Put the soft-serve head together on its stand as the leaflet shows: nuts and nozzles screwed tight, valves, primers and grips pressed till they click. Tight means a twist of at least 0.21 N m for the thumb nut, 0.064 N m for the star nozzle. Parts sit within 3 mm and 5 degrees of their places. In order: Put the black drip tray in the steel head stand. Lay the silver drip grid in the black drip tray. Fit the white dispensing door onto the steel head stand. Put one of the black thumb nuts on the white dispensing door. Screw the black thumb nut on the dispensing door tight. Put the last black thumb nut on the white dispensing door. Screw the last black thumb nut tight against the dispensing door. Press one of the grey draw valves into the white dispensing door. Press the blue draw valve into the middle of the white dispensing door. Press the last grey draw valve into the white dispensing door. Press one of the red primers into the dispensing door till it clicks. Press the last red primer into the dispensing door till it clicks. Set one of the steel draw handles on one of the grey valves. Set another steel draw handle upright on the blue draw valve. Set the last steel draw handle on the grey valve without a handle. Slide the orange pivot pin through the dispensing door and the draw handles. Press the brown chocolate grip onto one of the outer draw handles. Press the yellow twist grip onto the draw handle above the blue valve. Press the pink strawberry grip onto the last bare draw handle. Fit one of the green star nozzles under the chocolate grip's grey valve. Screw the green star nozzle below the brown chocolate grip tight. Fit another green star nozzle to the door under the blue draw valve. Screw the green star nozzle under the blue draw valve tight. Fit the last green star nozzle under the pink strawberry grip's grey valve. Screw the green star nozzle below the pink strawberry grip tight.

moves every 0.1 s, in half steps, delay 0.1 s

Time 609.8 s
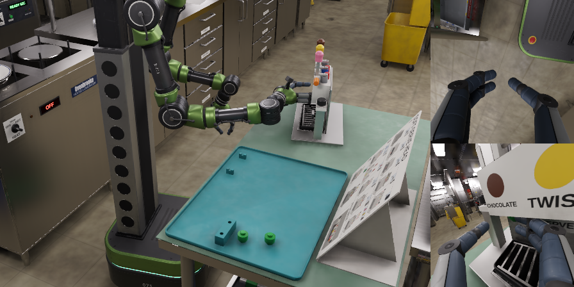C532 R590698667591496542542514410044t500469646i512530646m488529646e461704632 L509780731519598496404520520020t500519645i512482647m488482647e434699748

R532500504
R532500504
R524500492
R512500480i500496501
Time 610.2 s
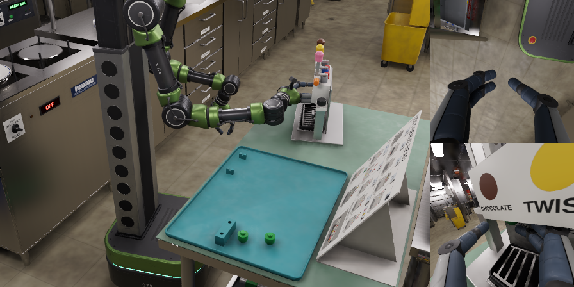C532 R594698667591496541541514410045t500469646i512533646m488529646e464703632 L509780731519598496404520520020t500519645i512482647m488482647e434699747

R490500478i500495500
R470498486
R469498501i500499500
R484498509i500501500
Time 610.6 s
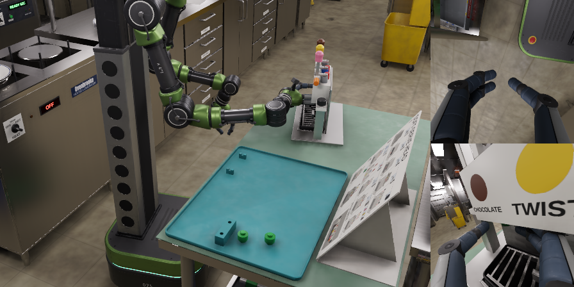C532 R594698664591496542542514410044t500469646i512529647m488529646e465703631 L509780731519598496404520520020t500519645i512482647m488482647e434699748

R496498522i500501500
R503500529
R504500525
R505500519
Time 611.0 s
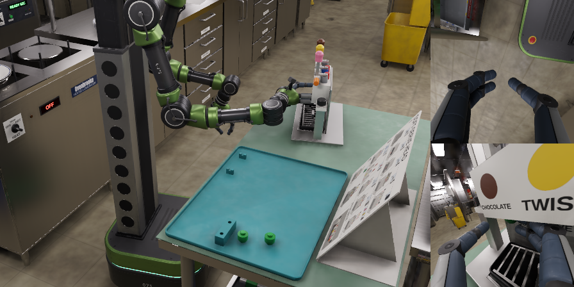C532 R592698667591496542542514410045t500469646i512532647m488529646e463703632 L509780731519598496404520520020t500519645i512482647m488482647e434699748

R510500512i500495500
R515500509i500493500
R517500505i500492500
R517500505i500491500
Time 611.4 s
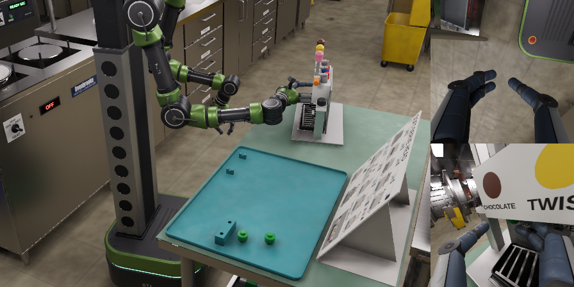C532 R593698667591495541541514410046t500469646i512535646m488529646e463703632 L509780731519598496404520520020t500519645i512482647m488482647e434699747

R515500507
R511498508i500491501
Ri500490501
hold
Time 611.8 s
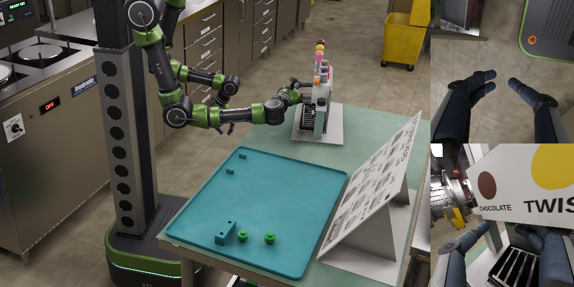C532 R594698667591495541541514410046t500469646i512534646m488529646e464703632 L509780731519598496404520520020t500519645i512482647m488482647e434699748

Ri500489500
Ri500488500
hold
Ri500487500
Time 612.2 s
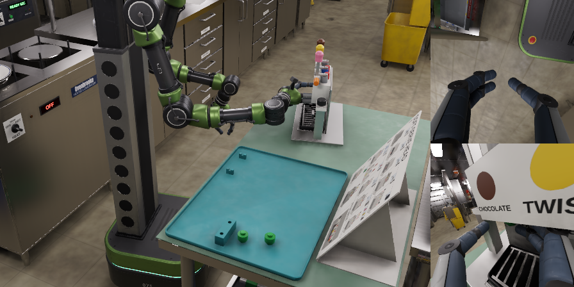C532 R594698667591496541541514410046t500469646i512533646m488529646e465703632 L509780731519598496404520520020t500519645i512482647m488482647e434699748

Ri500487500
Ri500486500
hold
Ri500486499
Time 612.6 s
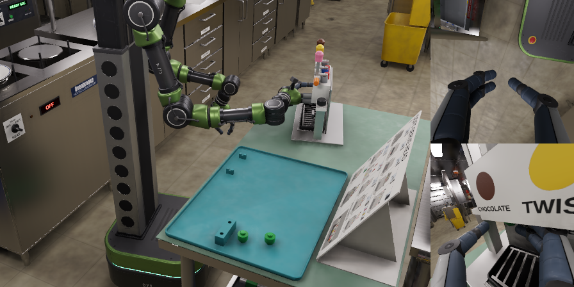C532 R595698667591496540541514410045t500469646i512533647m488529646e465703632 L509780731519598496404520520020t500519645i512482647m488482647e434699748

Ri500485498
hold
R504498509i500485498
R504498501i500485498
R503498492i500485498
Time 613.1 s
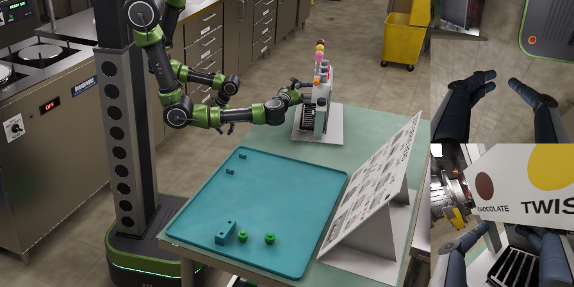C532 R595698666591496541541514410045t500469646i512531647m488529646e465703632 L509780731519598496404520520020t500519645i512482647m488482647e434699748

R502498486
R495498485i500488498
R480500486
R466502484i500494499
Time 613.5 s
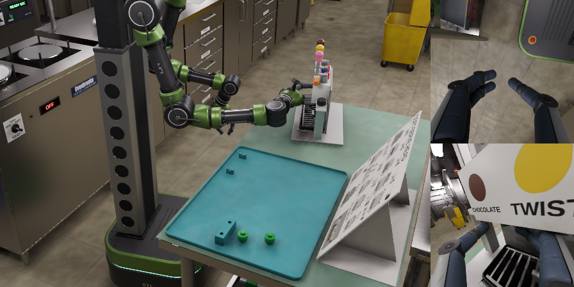C532 R595698664591496542542514410040t500469646i512523646m488529646e466703631 L509780731519598496404520520020t500519645i512482647m488482647e434699748

R456506482i500498499
R462504483i500507501
R475504490i500510501
Ri500510501
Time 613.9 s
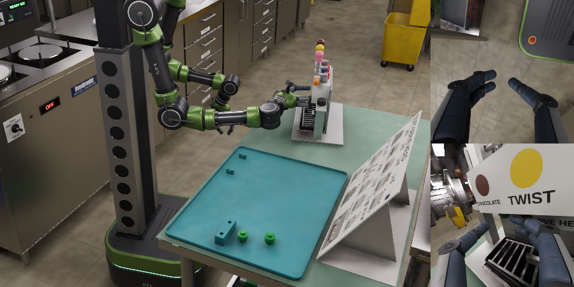C532 R589699661591496542542514410040t500469646i512522646m488529646e460704631 L509780731519598496404520520020t500519645i512482647m488482647e434699748

hold
hold
hold
R484500487t500501500i500500501
R471502470502502500500
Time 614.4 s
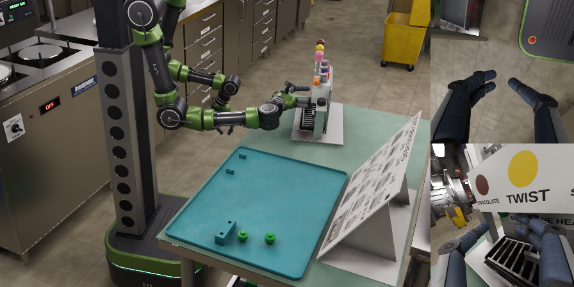C532 R588699661591496542542514410044t500469646i512529646m488529646e459704631 L509780731519598496404520520020t500519645i512482647m488482647e434699748

R459506446505508507500i500499500
R453506424507516518500
R449510401511528530500
R446510385515536539500
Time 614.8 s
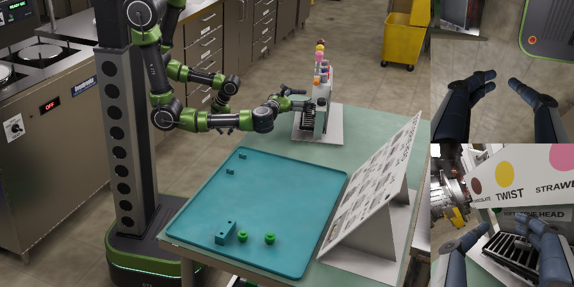C532 R583700653592499539538517409043t500470646i512529647m488529646e453705631 L509780731519598496404520520020t500519645i512482647m488482647e434699748

R444510372520542546500
R445508362523544553500
R448504357524546557500
R453500353526546558500
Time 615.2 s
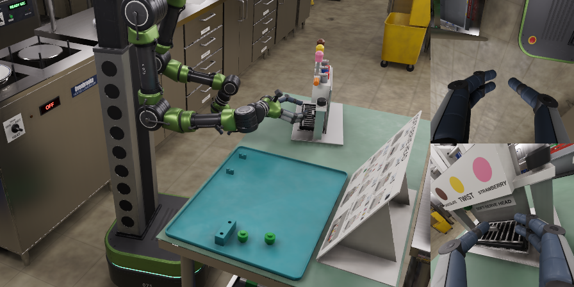C532 R574703631596521518511533406042t500470646i512529647m488529646e442706633 L509780731519598496404520520020t500519645i512482647m488482647e434699748

R456498350526548558500
R460496349528548558500
R460496347528548558500
R462494347529550556500
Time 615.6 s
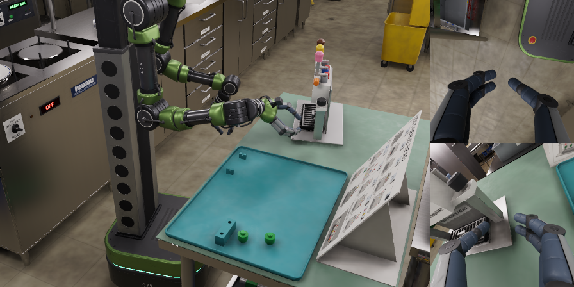C532 R567704606586551500473544414042t500470646i512529647m488529646e442706632 L509780731519598496404520520020t500519645i512482647m488482647e434699748

R461496345527552554500
R461496345528554550500
R461498345528556546500
R462498347529558544500
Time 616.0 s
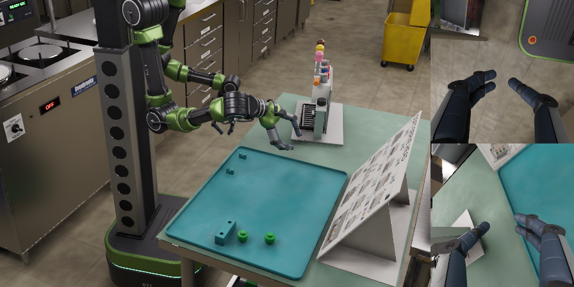C532 R560704579564576489437543435042t500470646i512529647m488529646e453705624 L509780731519598496404520520020t500519645i512482647m488482647e434699748

R465496345527562539500
R465494343528564537500
R463494341527566533500
R462494341527566531500
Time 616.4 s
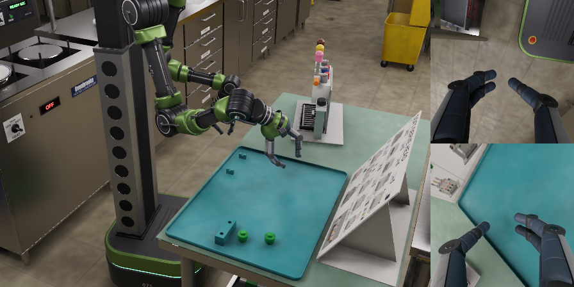C532 R554704552538591485411533469042t500470646i512529647m488529646e464700610 L509780731519598496404520520020t500519645i512482647m488482647e434699748

R460496340525568529500
R455498342524568527500
R455502344522568524500
R457504346518566522500
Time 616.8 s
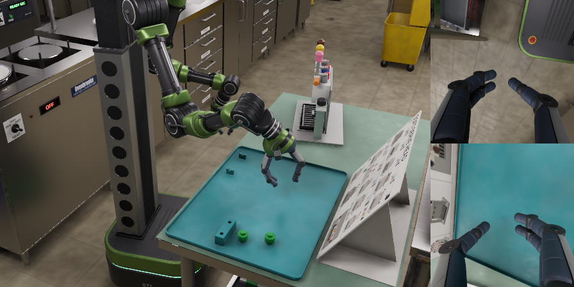C532 R547705525517598491402518511042t500470646i512529647m488529646e472691593 L509780731519598496404520520020t500519645i512482647m488482647e434699748

R458504350517562519500
R458506358515556519500
R461508375510542514500
R466512394504528509500
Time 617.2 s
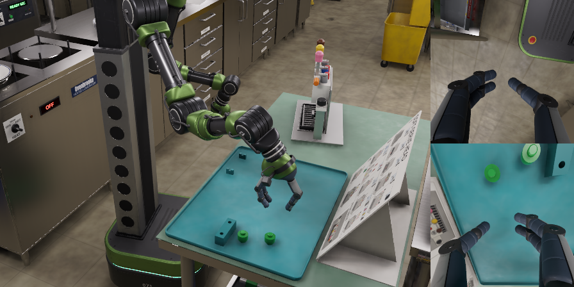C532 R539706499502600499412502548042t500470646i512529647m488529646e478678577 L509780731519598496404520520020t500519645i512482647m488482647e434699748

R474518420501516504500
R482520442
R492514468
R496506487
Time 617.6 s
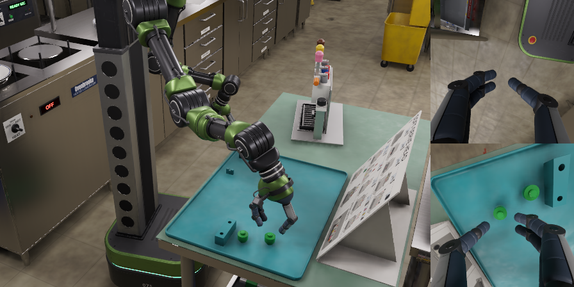C532 R534709483498600503419497559042t500470646i512529647m488529646e479666566 L509780731519598496404520520020t500519645i512482647m488482647e434699748

hold
hold
hold
hold
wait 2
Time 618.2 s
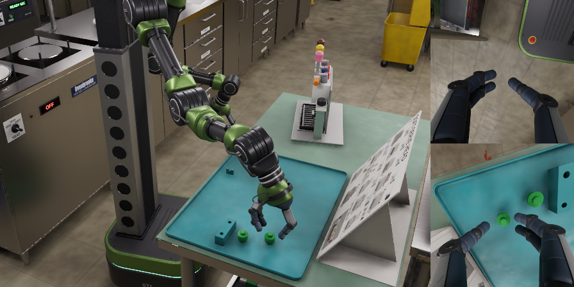C532 R534710481498600502419497559042t500470646i512529647m488529646e479665565 L509780731519598496404520520020t500519645i512482647m488482647e434699748

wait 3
R500496502
hold
R499494504
R499496504
hold
hold
R499506504
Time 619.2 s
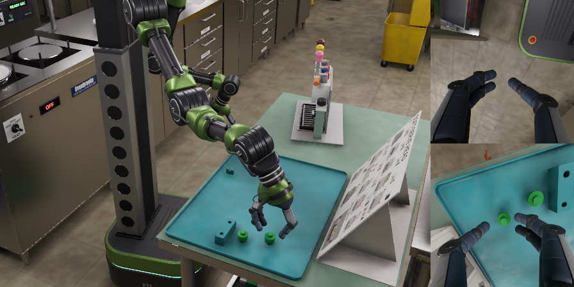C532 R534710481498600502419497559042t500470646i512529647m488529646e479665565 L509780731519598496404520520020t500519645i512482647m488482647e434699748

R499516506498500502500
R499528508
R499532508
R497530508
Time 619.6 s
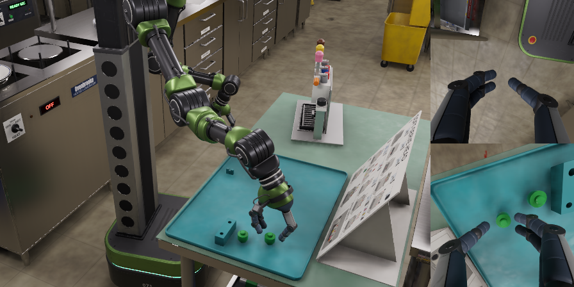C532 R534713482497600501419497559042t500470646i512529647m488529646e479666566 L509780731519598496404520520020t500519645i512482647m488482647e434699748

R495522505
R497512504
hold
hold
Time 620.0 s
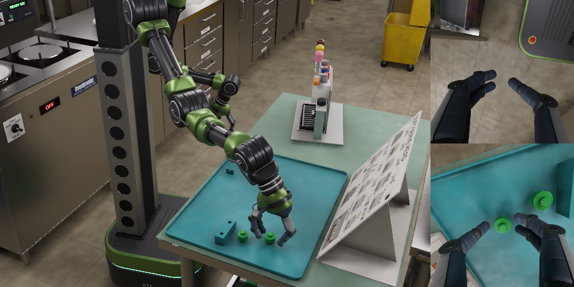C532 R534717482497600501419497559042t500470646i512529647m488529646e478667567 L509780731519598496404520520020t500519645i512482647m488482647e434699748

hold
R498496502t500504500i500496500m500496500
Rt500505500i500495500
Rt500505500i500495500m500495500
Rt500505500i500495500m500496500
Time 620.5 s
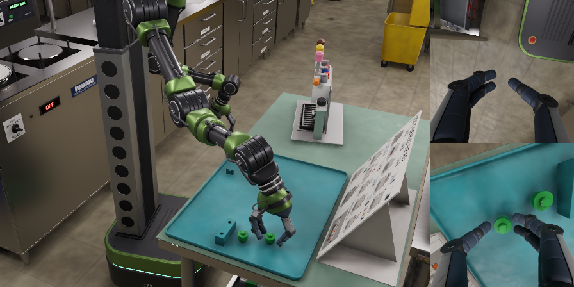C532 R534717482497600501419497559035t500473646i512525647m488526646e478667567 L509780731519598496404520520020t500519645i512482647m488482647e434699748

Rt500505500i500495500m500496500
Rt500505500i500495500m500496500
Rt500505500i500495500m500496500
Rt500505500i500495500m500496500
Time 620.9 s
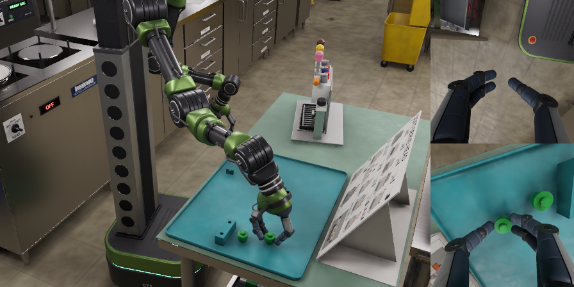C532 R534717482497600501419497559025t500479646i512520647m488522646e478667567 L509780731519598496404520520020t500519645i512482647m488482647e434699748

Rt500500499i500500499m500496500
Rt500499500m500496501
Ri500500499m500496500
R500490502m500495500
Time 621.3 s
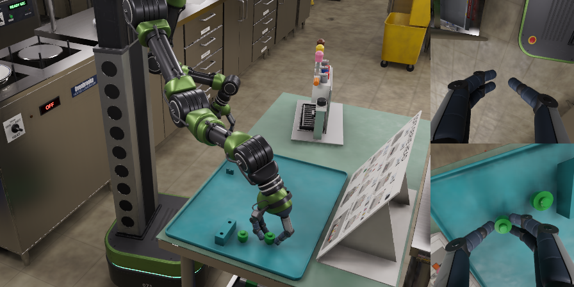C532 R534717482497600501419497559023t500479646i512520646m488518647e478667567 L509780731519598496404520520020t500519645i512482647m488482647e434699748

R500478502t500503499i500499500m500498499
R500460502t500507497i500496499m500497498
R499450504
R499460504t500507498m500496498
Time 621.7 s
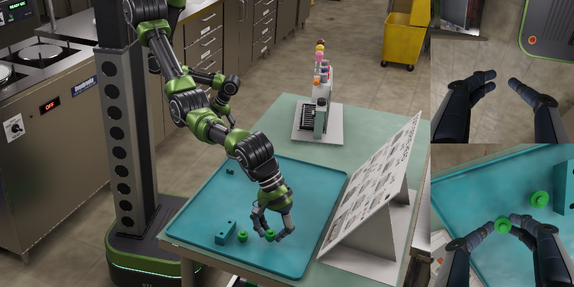C532 R534714482497600501419497559021t500480645i512519646m488517646e479667567 L509780731519598496404520520020t500519645i512482647m488482647e434699748

R497476504i500495498m500495498
Rt500507498i500494498m500493498
hold
hold
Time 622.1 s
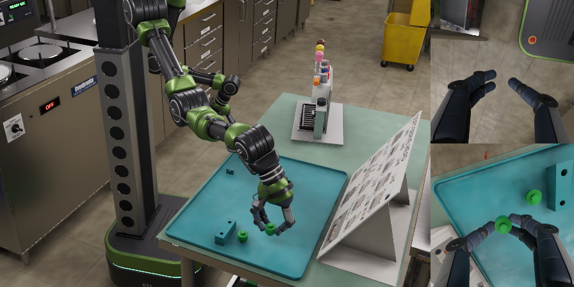C532 R534710482497600501419497559020t500481645i512519646m488516646e479666566 L509780731519598496404520520020t500519645i512482647m488482647e434699748

Rm500494499
hold
hold
hold
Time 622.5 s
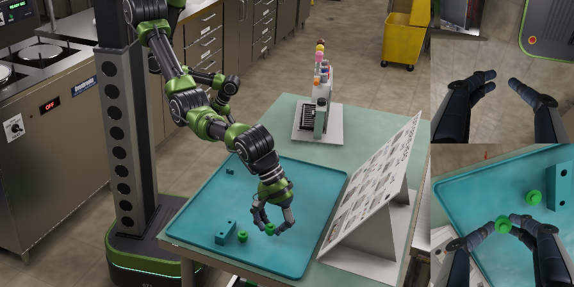C532 R534710482497600501419497559020t500481645i512519646m488516647e479666566 L509780731519598496404520520020t500519645i512482647m488482647e434699748

R508490522500496500500
R518484546500494500500
R531474575500488500500
R538468594500486500500
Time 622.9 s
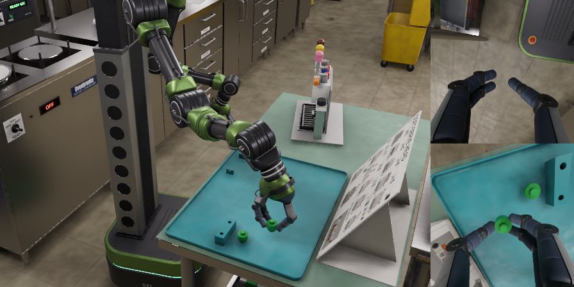C532 R536709486497600501418497557020t500481645i512519646m488516647e479668568 L509780731519598496404520520020t500519645i512482647m488482647e434699748

R543462609502482500500t500508497i500493498m500494497
R546458618502482500500t500509497i500492498m500493497
R549456623502480500500t500511497i500491498m500492497
R553456625502478500500t500511496i500491497m500491497
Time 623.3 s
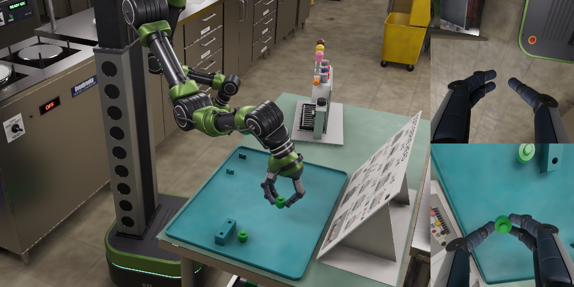C532 R543702504497600501413497549019t500481645i512519646m488516646e481676577 L509780731519598496404520520020t500519645i512482647m488482647e434699748

R551458625502476500500
R549460625502476500500
R549458625502474500500
R551458625502474500500
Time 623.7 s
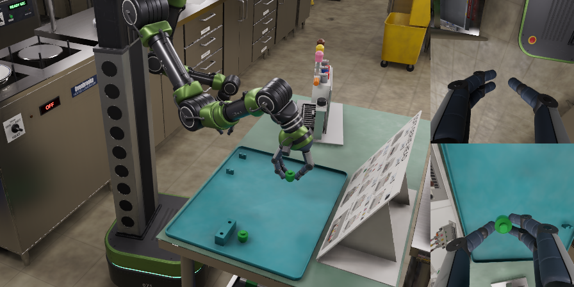C532 R552696525497600500407497536019t500482645i512519646m488516646e485680585 L509780731519598496404520520020t500519645i512482647m488482647e434699748

R553458625502474500500
R553460625502474500500
R552460627502474500500
R550460627502474500500t500508497i500492497m500493497
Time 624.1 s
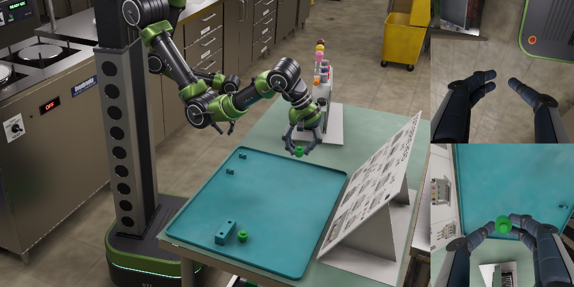C532 R561689546497600500402497521019t500482645i512519646m488516646e489682593 L509780731519598496404520520020t500519645i512482647m488482647e434699748

R550460627500476500500t500507498i500493498m500494498
R551460625500476500500
R551462625502476500500t500507498
R551462625502476500500
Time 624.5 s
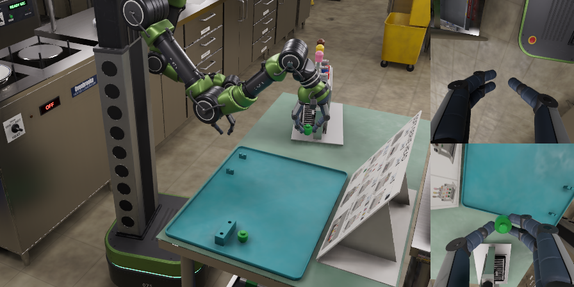C532 R570682568497600500400497507019t500481645i512519646m488516646e495682601 L509780731519598496404520520020t500519645i512482647m488482647e434699748

R551464623502476500500
R549466623502476500500
R549468623500478500500
R549468623500480500500
